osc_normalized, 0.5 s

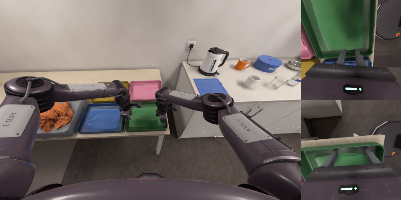R 546 -91 19, 1 -9 -100, -100 -5 -1, 86. L 531 144 92, 7 -6 -100, -99 15 -8, 29. Base. Head 0 50. Camera 134 1 749, 64 0 -77, 0 -100 0

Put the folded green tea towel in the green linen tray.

[0.000, -0.008, 0.051, 0.000, 0.000, 0.000, -0.57, 0.000, 0.000, 0.000, 0.000, 0.000, 0.000, 0.47, 0.000, 0.000, 0.000, 0.000, 0.000]
